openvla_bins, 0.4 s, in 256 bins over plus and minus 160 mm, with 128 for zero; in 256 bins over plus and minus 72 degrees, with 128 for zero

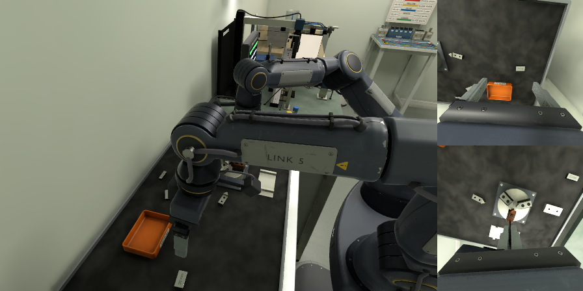R 74 7 731, -2 80 60, -8 -60 79, 4. L -51 155 476, -13 77 63, -28 58 -77, 100. Base. Camera 1530, 3 -80 -60

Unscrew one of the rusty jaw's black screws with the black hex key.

128 127 128 126 190 175 0 128 128 128 128 128 128 231 128 128 128
